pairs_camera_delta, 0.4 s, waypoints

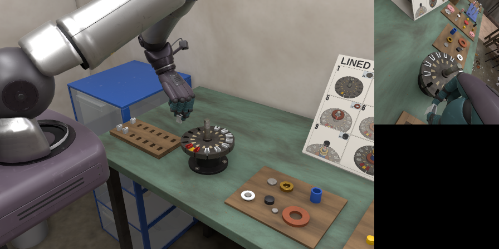R -20 -29 1023, -9 80 59, 73 46 -51, 5, tips 15 32 124, 16 60 126, 6 45 63, -10 43 56, -22 41 51. Base. Camera 592, -6 -87 -48

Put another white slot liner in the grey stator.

position x=+45 y=+9 z=-17 rotation rx=+3.5 ry=+19.6 rz=+13.0 grip=-5 thumb thumb_x=+1 thumb_y=+13 thumb_z=-4 index index_x=+2 index_y=-15 index_z=-5 middle middle_x=+0 middle_y=+0 middle_z=+0 ring ring_x=+0 ring_y=+0 ring_z=+0 little little_x=+1 little_y=-1 little_z=+0
